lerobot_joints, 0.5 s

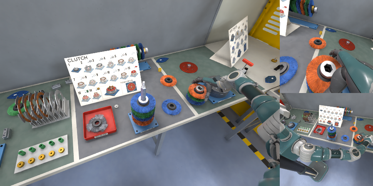R joints 58 50 -65 41 116 -49 -31, 652 -403 84, -6 36 -93, 99 13 -1, 96, tips 15 -30 112, 22 123 113, 4 124 114, -13 124 110, -29 119 90. Torso joints 822. Base. Head -3 49. Camera 133 -11 691, 66 -4 -75, -6 -100 0
{"j1.pos": 57.8, "j2.pos": 50.0, "j3.pos": -65.4, "j4.pos": 40.7, "j5.pos": 115.8, "j6.pos": -49.1, "j7.pos": -31.1, "grip.pos": 100, "thumb_x.pos": 15.0, "thumb_y.pos": -30.5, "thumb_z.pos": 112.1, "index_x.pos": 21.5, "index_y.pos": 123.4, "index_z.pos": 112.9, "middle_x.pos": 4.1, "middle_y.pos": 123.7, "middle_z.pos": 114.2, "ring_x.pos": -12.7, "ring_y.pos": 124.3, "ring_z.pos": 110.2, "little_x.pos": -28.7, "little_y.pos": 118.9, "little_z.pos": 90.5, "t1.pos": 822.1, "forward.pos": 0.0, "left.pos": 0.0, "turn_left.pos": 0.0, "pan.pos": -3.4, "tilt.pos": 48.6}

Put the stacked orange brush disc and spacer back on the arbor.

{"j1.pos": 57.5, "j2.pos": 49.7, "j3.pos": -65.3, "j4.pos": 40.4, "j5.pos": 115.8, "j6.pos": -48.9, "j7.pos": -31.4, "grip.pos": 100, "thumb_x.pos": 15.0, "thumb_y.pos": -23.5, "thumb_z.pos": 117.1, "index_x.pos": 21.5, "index_y.pos": 113.4, "index_z.pos": 119.9, "middle_x.pos": 4.1, "middle_y.pos": 114.7, "middle_z.pos": 120.2, "ring_x.pos": -12.7, "ring_y.pos": 115.3, "ring_z.pos": 116.2, "little_x.pos": -27.7, "little_y.pos": 111.0, "little_z.pos": 97.5, "t1.pos": 822.1, "forward.pos": 0.0, "left.pos": 0.0, "turn_left.pos": 0.0, "pan.pos": -3.4, "tilt.pos": 48.6}
